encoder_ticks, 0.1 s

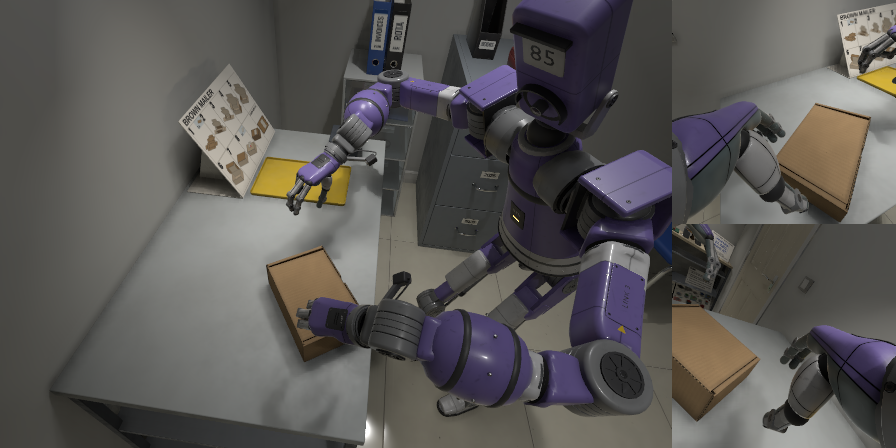R joints 92 70 -71 122 46 -43 44, 542 -195 171, 31 14 -94, 87 36 34, 70, tips 15 4 124, 23 89 126, 6 90 125, -10 40 66. L joints 99 48 -66 86 99 -61 6, 578 132 175, -23 -36 -91, -85 53 0, 85, tips 15 3 124, 21 -97 126, 4 -97 125, -13 -97 121. Torso joints 422. Base. Camera 722 473 805, -26 -66 -71, -95 32 4
3099,2844,1244,3439,2571,1556,2544,70,15,4,124,23,89,126,6,90,125,-10,40,66,3174,2593,1296,3021,3169,1356,2120,85,15,3,124,21,-97,126,4,-97,125,-13,-97,121,422,0,0,2048

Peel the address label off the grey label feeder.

3099,2844,1244,3438,2571,1556,2543,70,15,5,124,23,89,126,6,90,125,-10,40,66,3174,2592,1296,3020,3169,1356,2121,85,15,3,124,21,-96,126,4,-96,125,-13,-97,122,422,-15,27,2002
